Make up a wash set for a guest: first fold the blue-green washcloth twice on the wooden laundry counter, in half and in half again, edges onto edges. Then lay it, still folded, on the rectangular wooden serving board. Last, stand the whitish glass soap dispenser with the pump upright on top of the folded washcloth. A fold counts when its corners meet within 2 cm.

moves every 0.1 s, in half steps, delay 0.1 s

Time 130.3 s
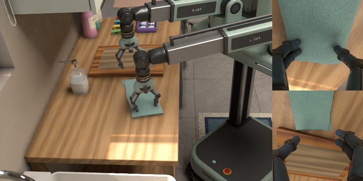C538 R476731594500600500402500480076t500453646i512546647m488546647e501672602 L490755541500600499598500521070t500544646i512457647m488457647e517692545

Lm500500499
hold
Li500500499
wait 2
L505502493
L506502487
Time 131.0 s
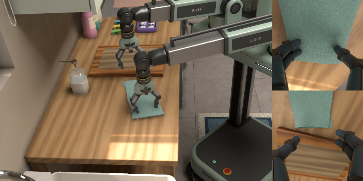C538 R476731594500600500402500480076t500453646i512546647m488546647e501672602 L491755539500600499598500521070t500544646i512457646m488457646e517692544

L507502480m500499501
L508502477
L508502477
L507502480t500500499
L506498487i500500501
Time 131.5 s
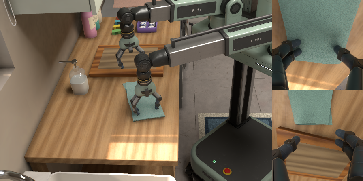C538 R476731594500600500402500480076t500453646i512546647m488546647e501672602 L492755536500600499598500521070t500544646i512457646m488457647e518692541

L505492493
L502480496i500500501
L502466496t500500501
L503444494m500501500
L510426485
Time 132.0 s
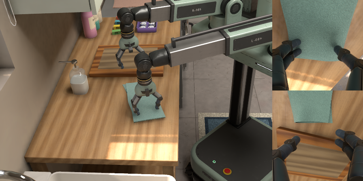C538 R476731593500600500402500480076t500453646i512546647m488546647e501672602 L492751534500600499598500521071t500544645i512457647m488456647e518687540

L533418465
L560424443
L585442426
L600460420
L606472416
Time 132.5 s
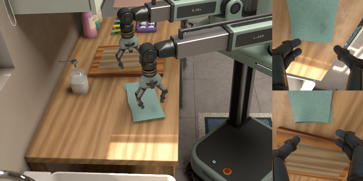C538 R476731593500600500402500480076t500453646i512546647m488546647e501672602 L502736524500600500598500521070t500544646i512457647m488457647e530676531

L608476415
L610478414
L610478414
L611478416
L611478416
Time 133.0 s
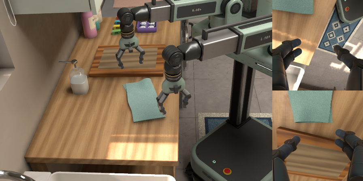C538 R476731594500600500402500480076t500453646i512546647m488546647e501672602 L524731507500600500598500521070t500544646i512457647m488457647e550672517

L610478414
L606478416
L597482424
L583486436
L565488452
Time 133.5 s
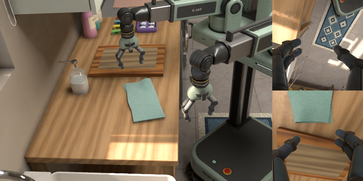C538 R476731593500600500402500480076t500453646i512546647m488546647e501672602 L545726490500600500598500521070t500544646i512457647m488457647e568668504

L546492464
L529496479
hold
hold
L504500500
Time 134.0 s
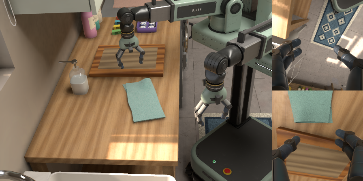C538 R476731593500600500402500480076t500453646i512546647m488546647e501672602 L553724484500600499598500521070t500544646i512457647m488457647e573667501

hold
hold
R506514494
R507532489
R511552480500502500500
R513566474
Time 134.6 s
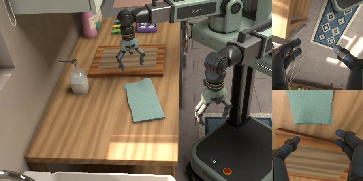C538 R476735592500600500402500480076t500453646i512546647m488546647e501676600 L553724484500600499598500521070t500544646i512457647m488457647e573667501

R514570471
R513568474498502501500
R510556478
R509542483499502503500
R507524489
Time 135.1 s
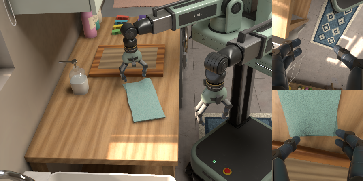C538 R478749587500600500402500482076t500453646i512546647m488546647e503686597 L553724484500600499598500521070t500544646i512457647m488457647e573667501

R506512494500502500500
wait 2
R503500501
hold
R503502501
R503506501
